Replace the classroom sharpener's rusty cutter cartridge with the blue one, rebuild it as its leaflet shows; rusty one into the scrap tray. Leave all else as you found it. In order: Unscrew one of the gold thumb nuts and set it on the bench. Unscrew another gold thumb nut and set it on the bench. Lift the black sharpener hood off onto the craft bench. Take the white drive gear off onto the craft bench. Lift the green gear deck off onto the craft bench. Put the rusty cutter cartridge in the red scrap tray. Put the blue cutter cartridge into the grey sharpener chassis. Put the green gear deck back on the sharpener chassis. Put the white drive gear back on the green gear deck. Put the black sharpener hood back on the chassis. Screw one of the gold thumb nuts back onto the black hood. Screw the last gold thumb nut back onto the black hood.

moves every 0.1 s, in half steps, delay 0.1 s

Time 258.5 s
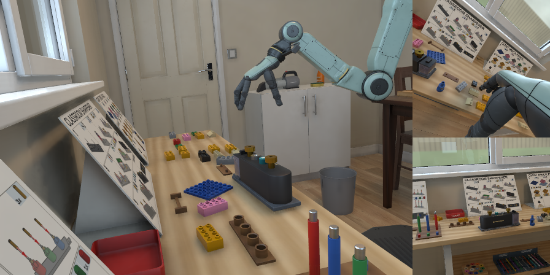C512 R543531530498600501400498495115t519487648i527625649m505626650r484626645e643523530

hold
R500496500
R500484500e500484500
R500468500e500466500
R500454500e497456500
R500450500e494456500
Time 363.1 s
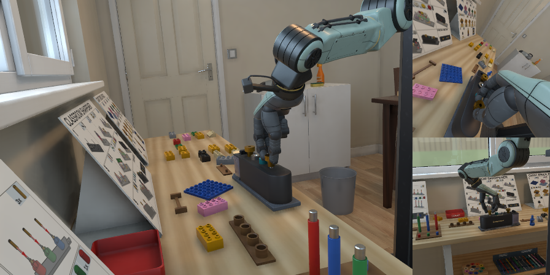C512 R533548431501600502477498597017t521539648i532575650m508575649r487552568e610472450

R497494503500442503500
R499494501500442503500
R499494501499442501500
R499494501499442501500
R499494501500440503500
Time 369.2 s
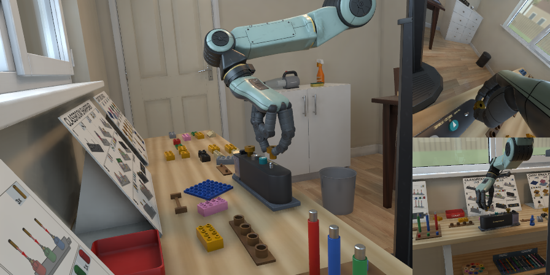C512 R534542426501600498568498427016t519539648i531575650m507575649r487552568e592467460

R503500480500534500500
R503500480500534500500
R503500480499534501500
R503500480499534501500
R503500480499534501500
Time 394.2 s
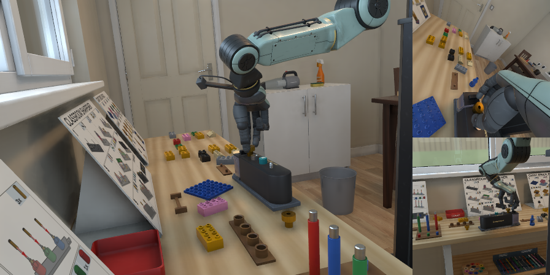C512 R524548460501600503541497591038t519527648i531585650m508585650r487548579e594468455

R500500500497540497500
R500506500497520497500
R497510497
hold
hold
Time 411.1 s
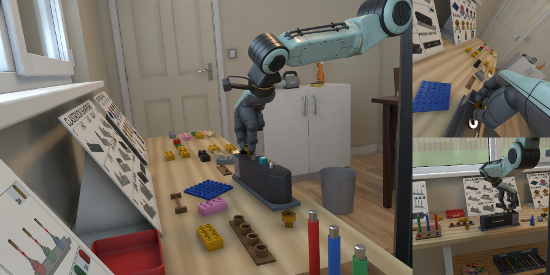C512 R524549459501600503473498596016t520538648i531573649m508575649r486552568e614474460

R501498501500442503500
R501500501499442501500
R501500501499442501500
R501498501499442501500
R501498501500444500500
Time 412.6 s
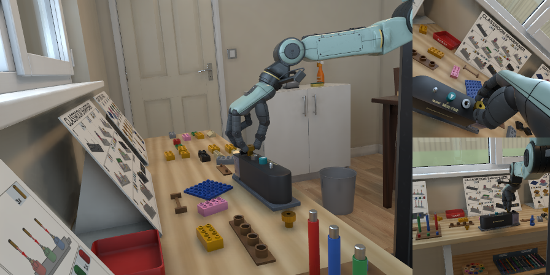C512 R524549459497600501402498482016t520539648i531573650m507575649r486552568e639476467

R499498504497454500500
R499498501499450499500
R497498503499444499500
R497498503499442499500
R497498503499442499500
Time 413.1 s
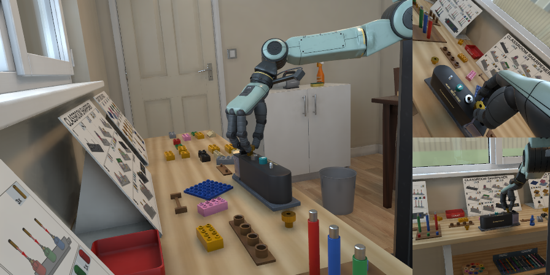C512 R525548459497600500421497438016t520539648i531574650m507574649r486552568e630476468

R497498503499442499500
R497498503499444499500
R497498503500442497500
R497498503500442497500i497481493m500485494
R497498503499442499500
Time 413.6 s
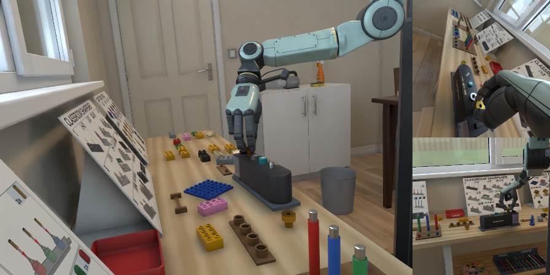C512 R525548459498600498466498406016t520539648i531574650m507575649r486552568e614475472

R497498503499442499500
R497498500500442497500
R497498500501442499500
R497498500501442499500
R497498500500442497500
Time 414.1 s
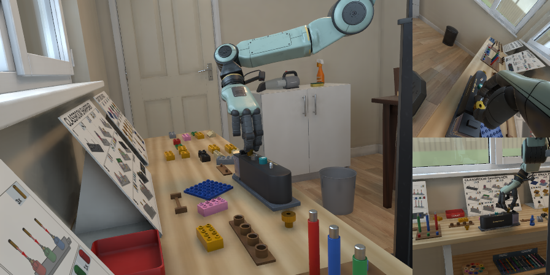C512 R525548459499600497520498402016t520539648i532573650m508575649r486552568e596469474

R497498500500442497500
R497498500501444499500
R497498500501454499500
R499498501501468499500
R500498500501484499500i495480492
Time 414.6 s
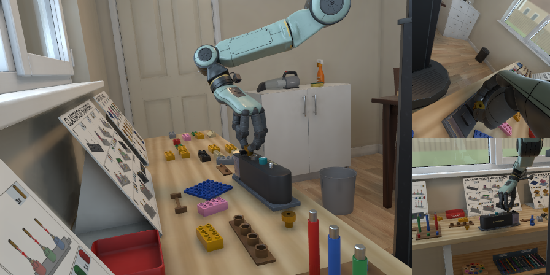C512 R525548460500600497566498425016t520539648i532573650m508575649r486552568e581462473

hold
hold
R499498501500500500500t501517495i498490497m500492497
Rt501500500i501500500m500499500
Ri501500500m500501500
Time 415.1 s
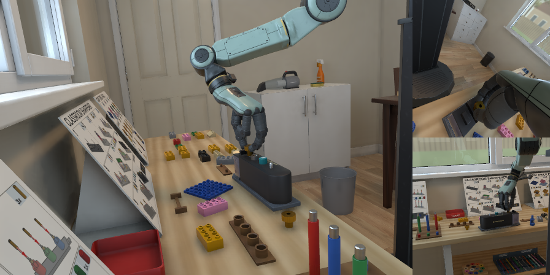C512 R525548460501600498571497430016t519539648i531574650m507575649r486552568e579461472

Rt500500499i500500499
R500500500t500500499i500500499m500500499
Rt500499500i499500500m500500499
Rt500495500i500504500m500504500r500500501
Rt500490501i499509500m500509500r500498505
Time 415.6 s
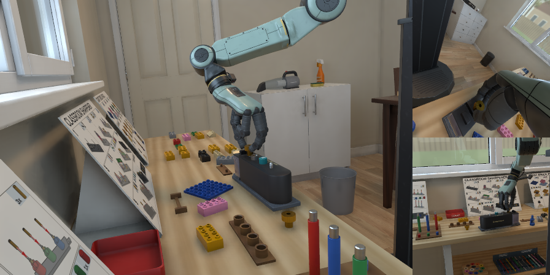C512 R524548460501600498571498430022t520536648i532577650m507578649r486552568e579461472

Rt500492501i499510500m501509500r501497508
Ri499505500m501504500r501497508
Rm501500500r500499506
Ri500499500r500500504
Ri500499500
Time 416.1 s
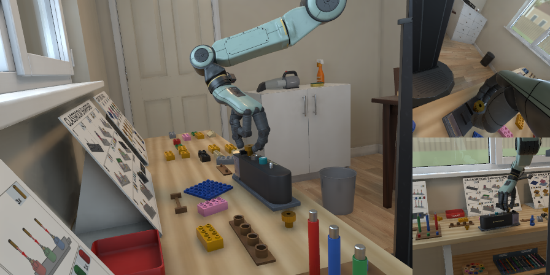C512 R524548460501600498571498430039t520527649i531586650m509586649r486548578e579461472

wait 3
R500498500
R501494499
R503492497500502500500
R500494497500516500500
R500498500500536500500
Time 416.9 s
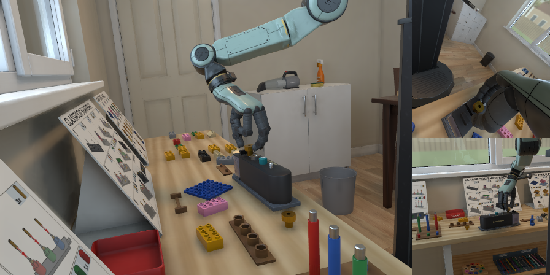C512 R525547459501600498571498430039t520527649i531585650m509585649r487548579e580461472

R500500500500558500500
R501500499500574500500
R500500500499580501500
R501500501499582501500
R501500499499582501500
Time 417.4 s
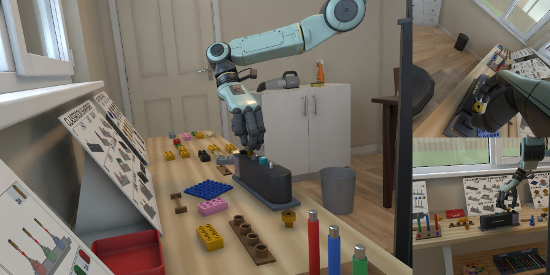C512 R524547459500600498523498403039t520527649i531585650m509585649r487548579e595469474

R501502499501582501500
R500502500501582501500
R500500500500580503500
R500500500500576503500
R503500500500570503500
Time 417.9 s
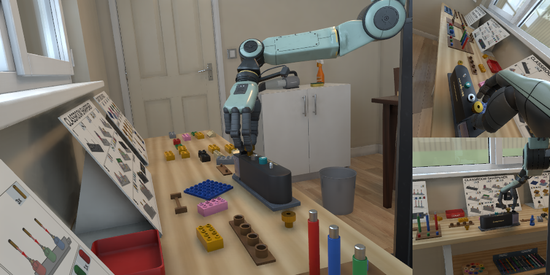C512 R524547459499600498448498415039t520527649i531585650m509585649r487548579e619475471

R501500499500564503500
R500500500501556501500
R500500500501552501500
R499500499501550501500
R499500499501546501500
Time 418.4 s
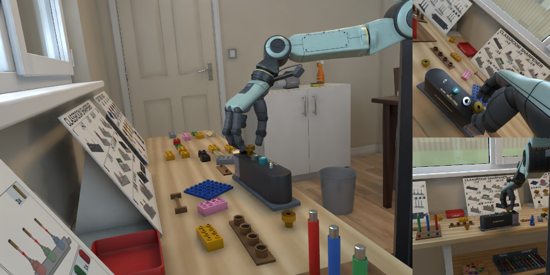C512 R524547459498600499409498458039t520527649i531585650m509585649r487548579e634477467

R500500500501544501500
R501502501501544501500
R500500500500542500500
R499500499500542500500
R499500499500544500500
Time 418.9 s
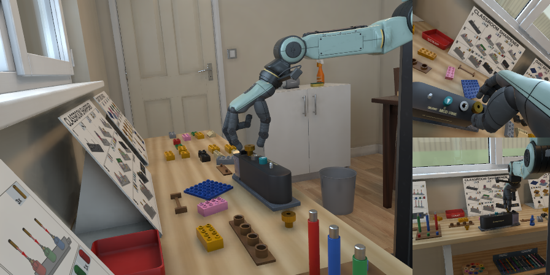C512 R524547459498600500400498500039t520527649i531585650m509585649r487548579e639476468

R499500499501544501500
R500500500501548501500
R500500500500550500500
R500500500500550500500
R499500499501556499500
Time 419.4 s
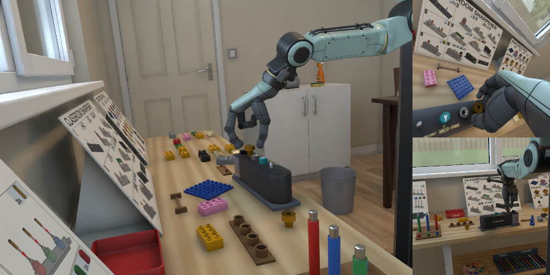C512 R524547459498600502410497543039t520527649i531585650m509585649r487548579e637477468

R499500499500564497500
R499500499499570499500
R501500499499576499500
R501500499500580497500
R499500499500580497500
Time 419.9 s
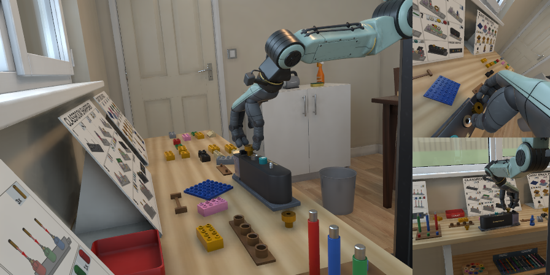C512 R524547460498600502452498588039t520527649i531585650m509585649r487548579e623476463

R497500500500580497500
R500500500500582497500
R500500500500582497500
R500500500499582496500
R500500500497574497500
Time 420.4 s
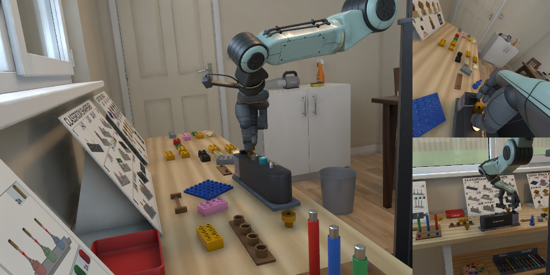C512 R524547460500600503527497596039t520527649i531585650m509585649r487548579e599470456

R500498500497558497500
R499502499497538497500
R497508497499516499500
R499510499
hold
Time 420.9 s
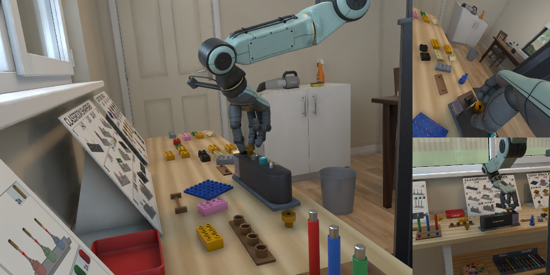C512 R524548460502600502567498574039t520527649i531585650m509585649r487548579e585463454

hold
hold
Rt500503500i500498500m500498500
Rt500505500i500496500m500496500
Ri500496500
Rt500504500i500496500m500496500
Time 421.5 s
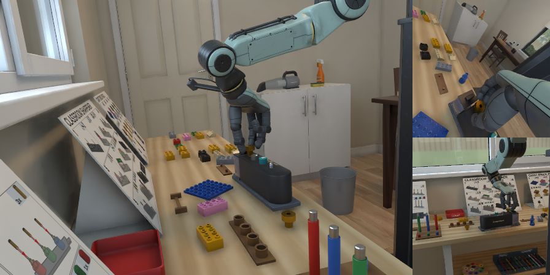C512 R524548460502600501567498574034t520530649i531583650m509583649r487548579e585463454

Rt500504500i500496500m500496500
Rt500504500i500496500m500496500
Rt500504500i500496500m500496500
Rt499504500i500496500m500496500
Rt499499500i500498500m500501500
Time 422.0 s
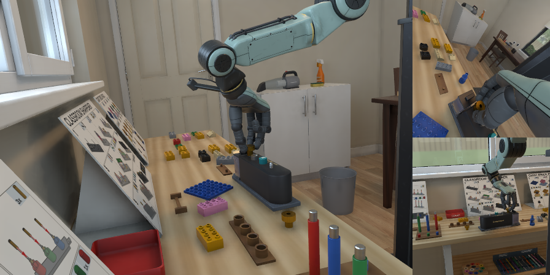C512 R524548460502600501567498574022t520536649i531576650m509577650r487548579e585463454

Rt501512497i499495499m499495498r500500499
Rt503526491i498489496m499488495r500500497
Rt503529489i498487495m499486494r500500496
Rt502524491i498489496m499488495r500500496
R501498499500496500500t502524491i498488496m499487495r500500497
R501498499500484500500r500500497
R501498499500468500500t502526491i498487496m500486495r500501497
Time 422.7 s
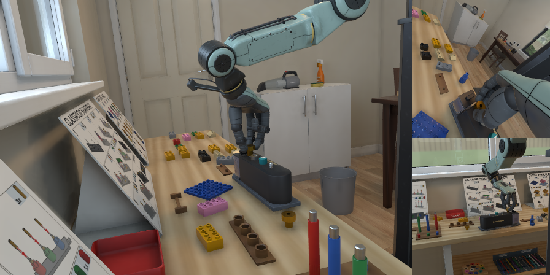C512 R524549460502600501566498575018t520538648i531574649m508576649r487548574e585463454

R501498499500454500500t502530489i498485495m500485494r500501497
R501500499500444500500t501526491i498487496m500487495r500501497
R503500500500442500500t501529489i498486495m499485494r500501497
R503500500501442501500t502533486i497484494m499483492
R501500501500442503500t502535485i497483494r500501498
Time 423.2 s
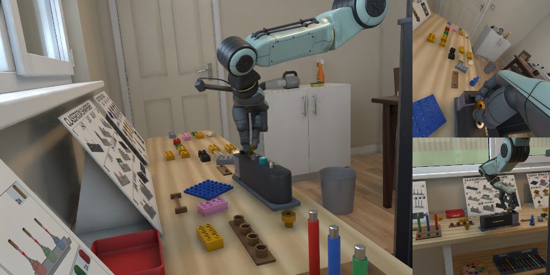C512 R524548459502600502528498596017t521539648i531574650m508576649r487550569e597469455

R501500501499442501500r500502499
R501500501500442500500t501534485
R501500501501442501500
R503500503500442503500
R503500503499442501500
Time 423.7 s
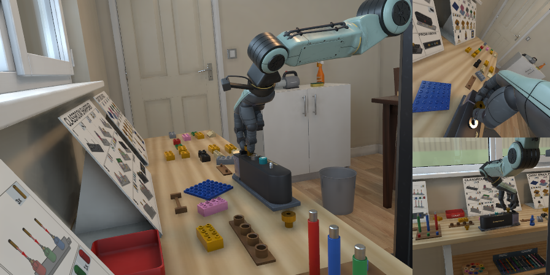C512 R524548459501600503473498596016t521539648i531573649m507575649r487552567e614474460

R503498503499442501500
R503498503500442503500
R501500504501442501500
R500500503500442500500
R500498503499442501500
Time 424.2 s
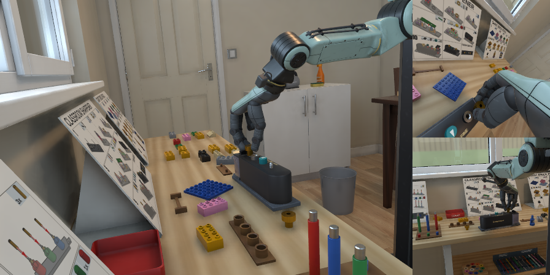C512 R524548459499600503427498568016t521539648i531573649m507575649r487552568e630476466

R500498503499444501500t500534486m500484493
R500498503499448501500
R499498504499452501500
R499498504500456503500
R499498504499456501500
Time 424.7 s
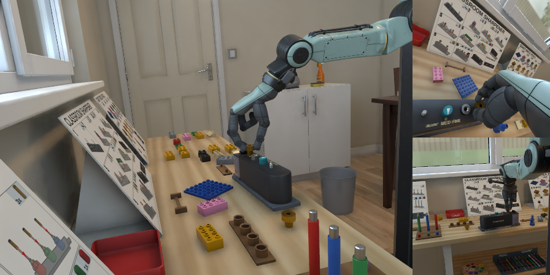C512 R524548458499600502403498523016t521539648i531573649m507575649r487552568e639476468

R499498504499456501500
R499498504499458501500
R497498503500458500500t499534485
R497498503500456500500
R497498503499454501500
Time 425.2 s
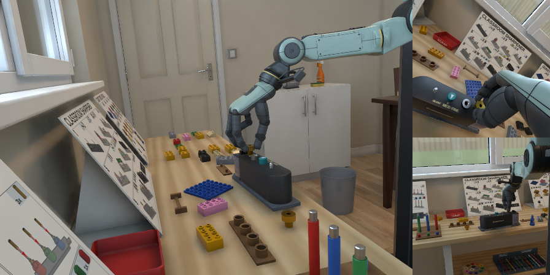C512 R525548459498600501402498482016t521539648i531574650m507575649r487552568e639476467

R497498503497454500500
R497498503499450499500
R497498503500444500500
R497498503500442500500
R496498504499442499500
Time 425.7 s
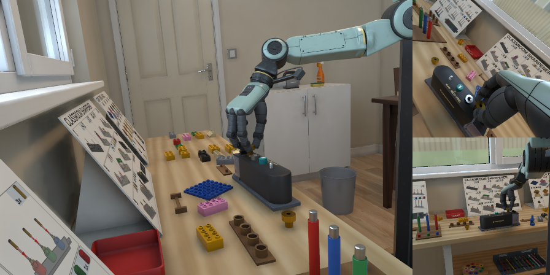C512 R525548459497600500421498439016t520539648i531573650m507575649r487552568e631477468

R494498503499442499500
R496498501499442499500
R496498501499442499500
R496498501500442500500
R496498501501442499500
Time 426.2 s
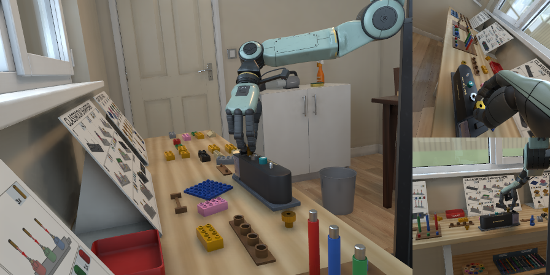C512 R525548459498600498465497406016t520539648i531573650m507575649r487552568e614475472

R494498500500442497500
R494498500499442499500
R494498500500442500500t499533486
R496498499501442499500
R496498499501440499500
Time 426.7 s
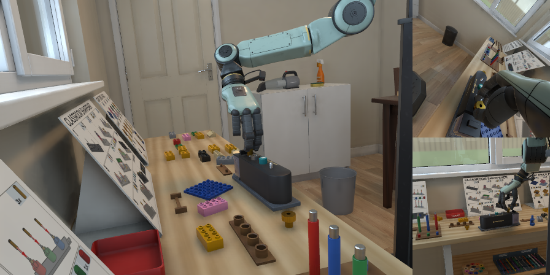C512 R525548460499600497520498402016t520539648i531574650m507575649r487552568e597469474

R496498499500440497500
R496498499499444499500
R497498497500454500500
R497496497501468499500
R497498497501484499500
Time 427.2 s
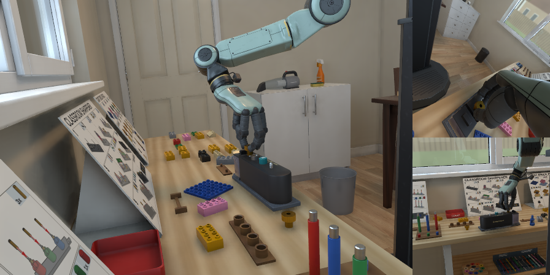C512 R525548460501600497566497425016t519539648i531573649m507575649r487552568e582462473

R497498497500494500500
Ri496483493
hold
Rt500526491i498487496m500487495
Rt500509498i500495499m500495499
Rt501500500i501500500m500501500
Ri500501500
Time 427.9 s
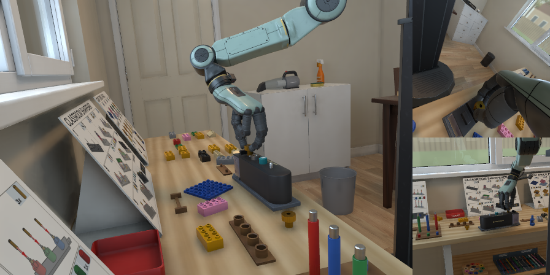C512 R525548460501600498572497431017t519538648i531574650m507576650r487552568e579461472

R499500499t499500499
Rt499500499i499501499m500501499
Rt499498499i500502499m500503499
Rt499493500i500507500m500507500r500498503
Rt500490500i499510500m501508501r500497507
Rt500493501i499507501m501505501r500497508
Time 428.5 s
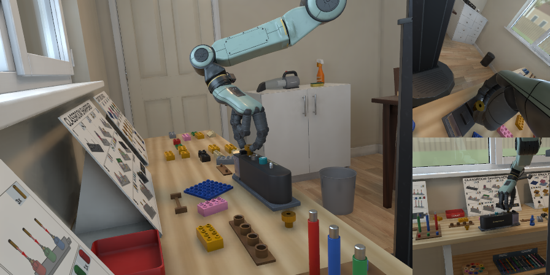C512 R524548460501600498572498430027t519534648i531579649m507581649r487551568e579461472

Rt501497501i500502501m501501501r500499507
Ri500499500r500500505
Rt500501500m500499500r500500503
hold
hold
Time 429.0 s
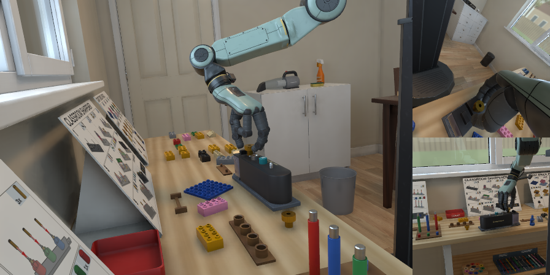C512 R524548460501600498572497430038t519527649i531584650m508585650r487549579e579461472

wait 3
R501494499
R503490497500504500500
R503494497500518500500
R500498500500536500500
R499500501500556500500
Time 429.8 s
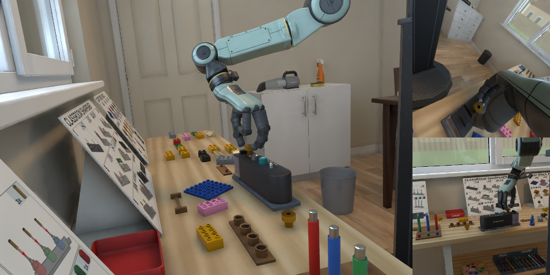C512 R525547459501600498564498424038t519528649i531584650m508585650r487549579e582462472

R500500500500572500500
R503500500500580500500
R500500500499582501500
R500500500500582503500
R500500500500582503500
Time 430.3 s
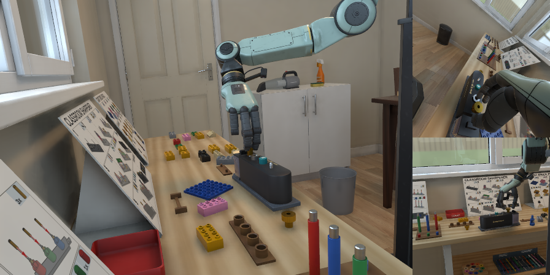C512 R524547459500600498499498400038t519528649i531584650m508585650r487549579e599470474

R501502499499580501500
R501502499500580500500
R500500500501576501500
R500500500501572504500
R500500500500564503500
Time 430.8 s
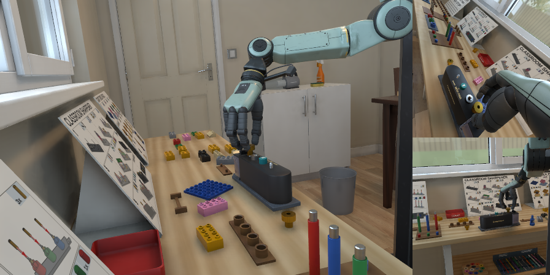C512 R524547459499600499431498427038t519528649i531584650m508585650r487549579e623476470

R500500500501556501500
R500500500501552501500
R501500499501550501500
R501500499501546501500
R500500500501544501500
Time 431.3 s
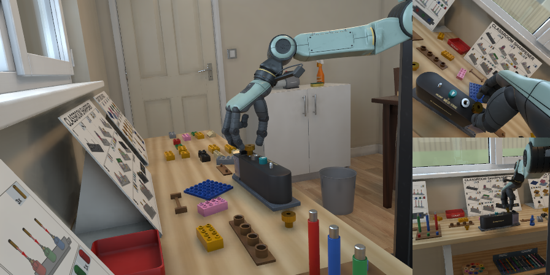C512 R524547459498600500404498472038t519528649i531584650m508585650r487549579e636477467

R500502500501542501500
R500502500501542501500
R500500500500544500500
R500500500500544500500
R499500499500544500500
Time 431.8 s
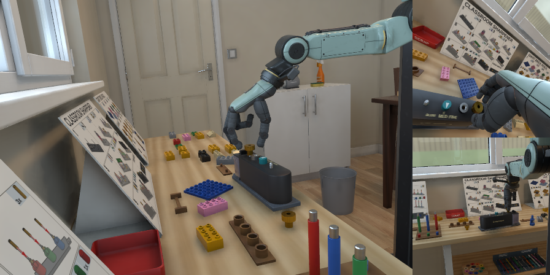C512 R524547459498600501401498513038t519528649i531584650m508585650r487549579e640476468

R499500499500546500500
R499500499500550500500
R500500500501552499500
R500500500501556499500
R499500499500562500500
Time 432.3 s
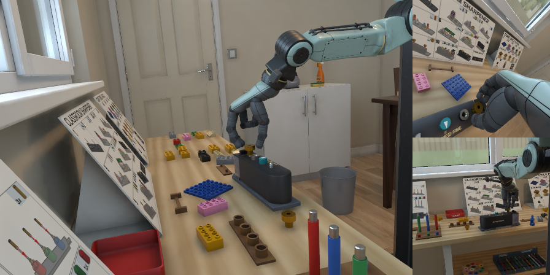C512 R524547459498600502417498556038t519528649i531584650m508585650r487549579e635477468

R501500499500570500500
R501500499500576497500
R499500499500580497500
R499500499500582497500
R499500499500582497500
